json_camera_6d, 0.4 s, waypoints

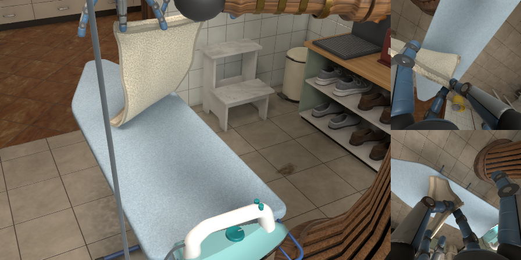R 5 -343 1301, -1 84 54, 24 53 -81, 0, tips 0 -19 176, 115 0 177, -1 0 177, -116 0 177. L -204 -287 1214, 0 84 54, 24 52 -82, 0, tips 0 -9 174, 116 0 177, 1 -29 176, -115 0 177. Camera 1629, 1 -84 -54
{"right": {"position": [0.005, -0.343, 1.301], "rotation": [0.970, -0.119, 0.210, 0.241, 0.530, -0.813], "gripper": 0.000, "thumb": [0.000, -0.019, 0.176], "index": [0.115, 0.000, 0.177], "middle": [-0.001, 0.000, 0.177], "ring": [-0.116, 0.000, 0.177]}, "left": {"position": [-0.204, -0.287, 1.214], "rotation": [0.971, -0.128, 0.204, 0.241, 0.524, -0.817], "gripper": 0.000, "thumb": [0.000, -0.009, 0.174], "index": [0.116, 0.000, 0.177], "middle": [0.001, -0.029, 0.176], "ring": [-0.115, 0.000, 0.177]}}

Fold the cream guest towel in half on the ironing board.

{"right": {"position": [0.006, -0.392, 1.286], "rotation": [0.971, -0.123, 0.206, 0.239, 0.533, -0.812], "gripper": 0.000, "thumb": [0.000, 0.000, 0.164], "index": [0.116, 0.000, 0.177], "middle": [0.000, -0.031, 0.151], "ring": [-0.116, 0.000, 0.177]}, "left": {"position": [-0.204, -0.332, 1.200], "rotation": [0.970, -0.127, 0.206, 0.242, 0.526, -0.815], "gripper": 0.000, "thumb": [0.000, -0.024, 0.163], "index": [0.116, 0.000, 0.176], "middle": [0.000, -0.001, 0.160], "ring": [-0.116, 0.000, 0.177]}}
